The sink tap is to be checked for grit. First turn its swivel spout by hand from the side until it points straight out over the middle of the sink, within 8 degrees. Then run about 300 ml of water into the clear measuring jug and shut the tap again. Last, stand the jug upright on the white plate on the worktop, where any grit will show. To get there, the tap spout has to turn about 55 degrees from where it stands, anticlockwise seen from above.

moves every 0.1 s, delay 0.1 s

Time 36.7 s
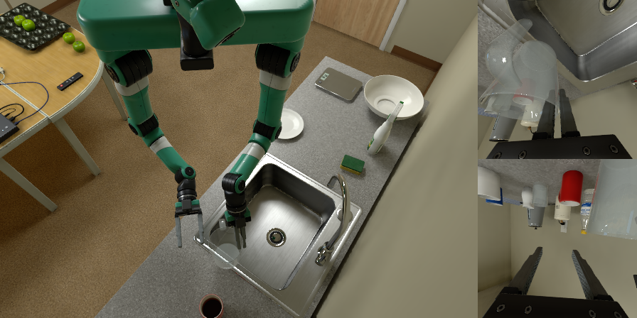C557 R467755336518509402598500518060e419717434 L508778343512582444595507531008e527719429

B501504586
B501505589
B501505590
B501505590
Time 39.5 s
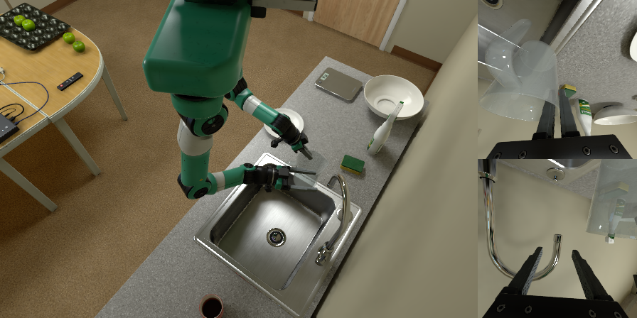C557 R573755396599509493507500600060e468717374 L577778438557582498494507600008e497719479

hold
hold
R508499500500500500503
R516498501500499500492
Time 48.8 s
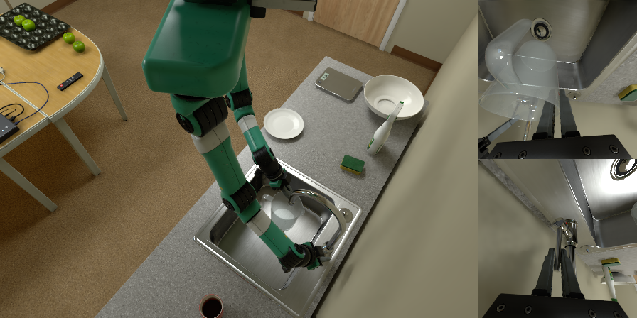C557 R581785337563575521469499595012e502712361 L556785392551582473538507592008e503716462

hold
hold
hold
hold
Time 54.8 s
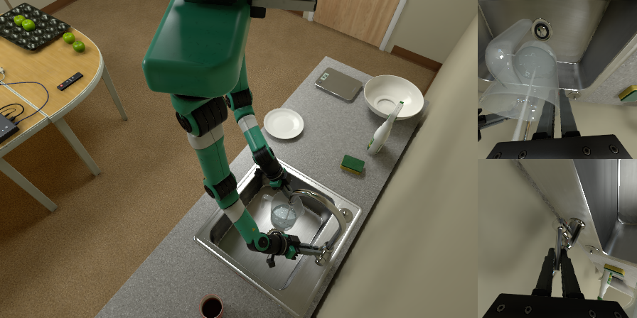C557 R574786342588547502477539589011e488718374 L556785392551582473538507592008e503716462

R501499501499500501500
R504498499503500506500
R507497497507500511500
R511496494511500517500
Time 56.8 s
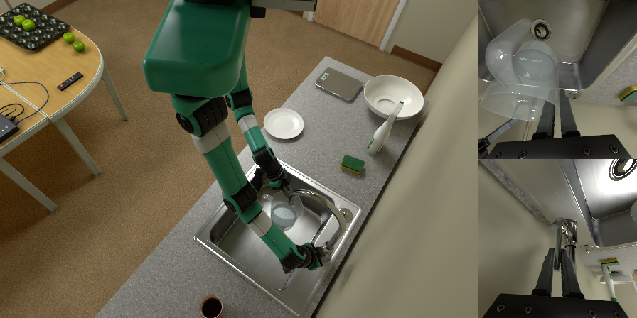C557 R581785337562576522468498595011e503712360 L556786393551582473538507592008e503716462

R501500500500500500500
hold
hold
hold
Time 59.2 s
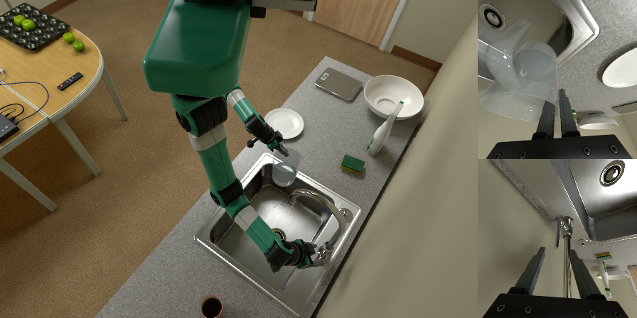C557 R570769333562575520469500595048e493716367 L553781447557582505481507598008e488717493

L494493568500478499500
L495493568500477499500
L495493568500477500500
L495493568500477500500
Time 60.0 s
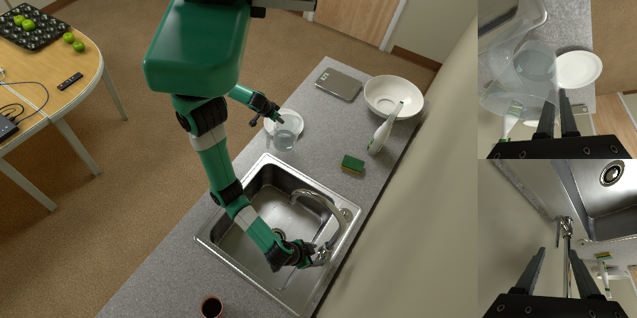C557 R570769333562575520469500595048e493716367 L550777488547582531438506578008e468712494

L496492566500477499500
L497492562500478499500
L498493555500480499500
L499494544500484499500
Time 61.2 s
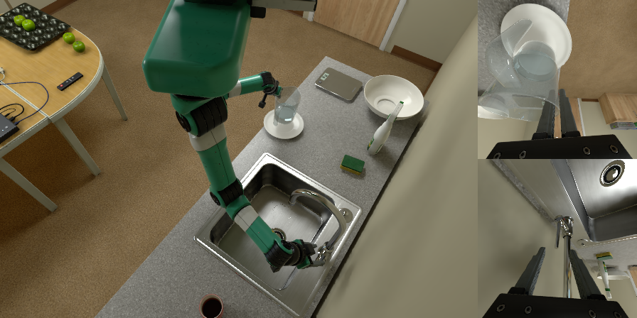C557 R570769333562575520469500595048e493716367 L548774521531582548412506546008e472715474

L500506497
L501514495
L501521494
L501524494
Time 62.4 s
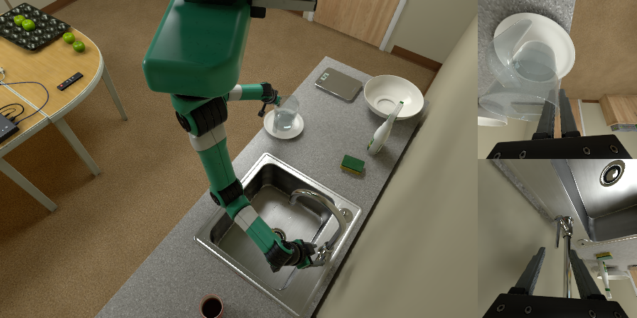C557 R570769333562575520469500595048e493716367 L549786519532582548412507547008e474715476

hold
L500500500500500499500
hold
hold
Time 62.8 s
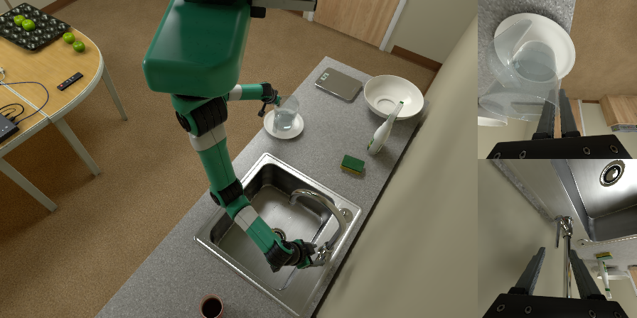C557 R570769333562575520469500595048e493716367 L549786519532582548412507547008e474715476

L500499500
hold
hold
hold
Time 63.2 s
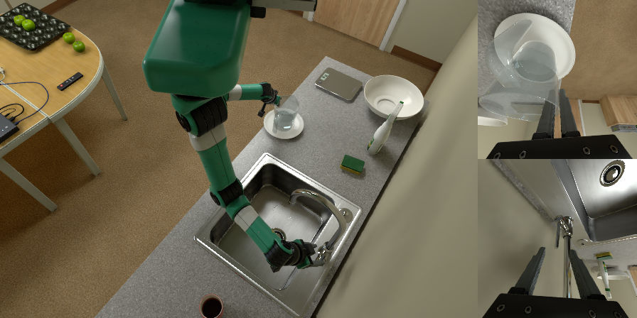C557 R570769333562575520469500595048e493716367 L548786519532582548412507547008e473715476

L500500500500500500528
hold
hold
hold
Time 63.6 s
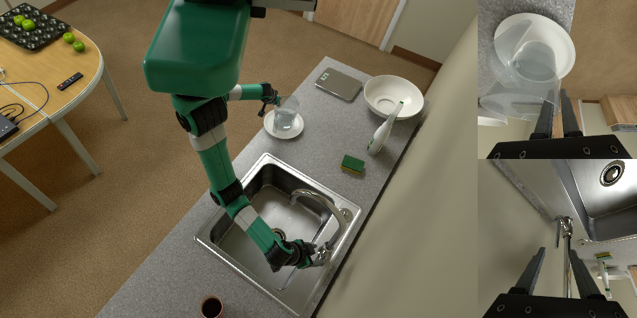C557 R570769333562575520469500595048e493716367 L549786519532582548412507547019e473715476

hold
hold
L500499500500500500503
L499494498
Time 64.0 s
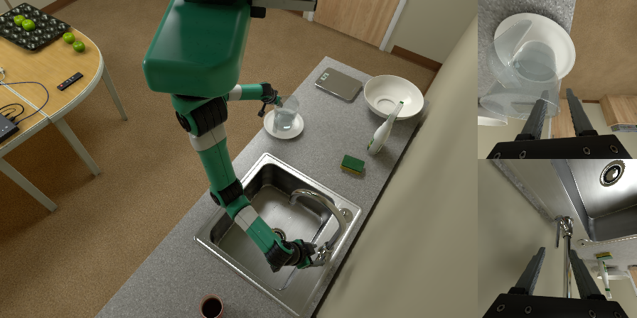C557 R570769333562575520469500595048e493716367 L548786519532582548412507547036e473715476

L498487495500500500505
L495476491
L493466488500500500515
L490457485
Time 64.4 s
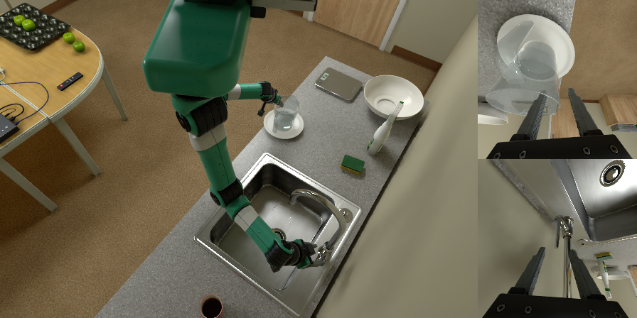C557 R570769333562575520469500595048e493716367 L548783518532582548412507547044e472715476

L489452484500500500516
L489452484
L490455485500500500507
L491464487
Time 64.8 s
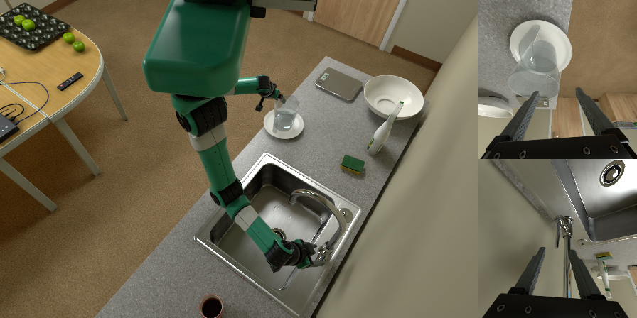C557 R570769333562575520469500595048e493716367 L545770513532582548412507547074e465713479

L493473490
L495483494
hold
hold
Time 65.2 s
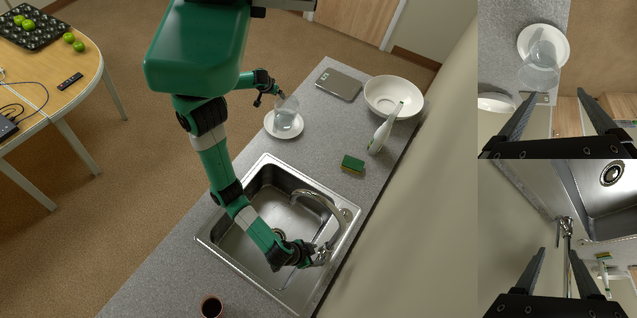C557 R570769333562575520469500595048e493716367 L542760510532582548412507547080e463711483

hold
hold
hold
hold
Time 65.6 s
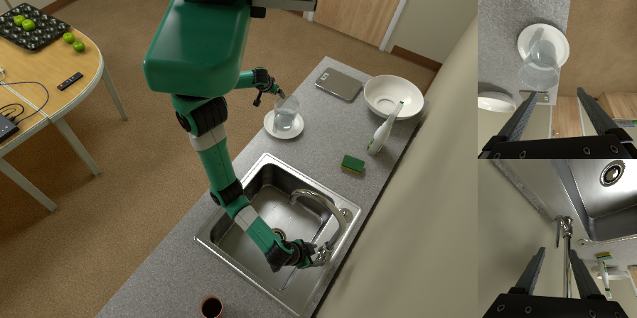C557 R570769333562575520469500595048e493716367 L542759509532582548412507547080e463711483

hold
hold
hold
hold
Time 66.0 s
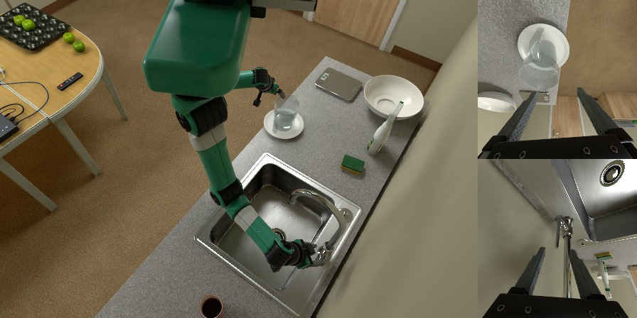C557 R570769333562575520469500595048e493716367 L542759509532582548412507547080e463711483

hold
hold
hold
hold
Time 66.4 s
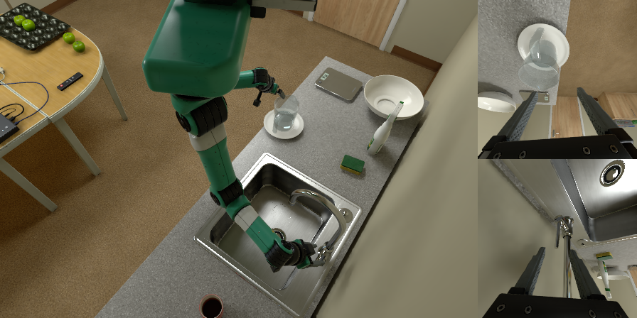C557 R570769333562575520469500595048e493716367 L542759509532582548412507547080e463711483

hold
hold
hold
hold
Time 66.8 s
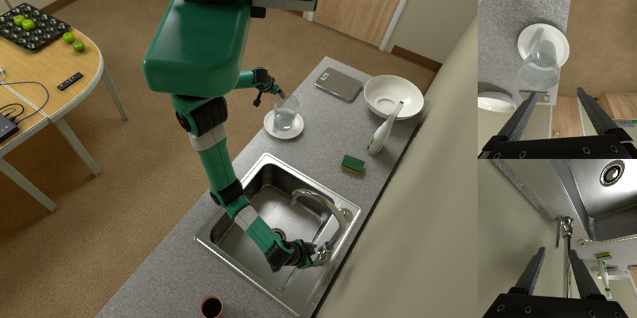C557 R570769333562575520469500595048e493716367 L542759509532582548412507547080e463711483

done
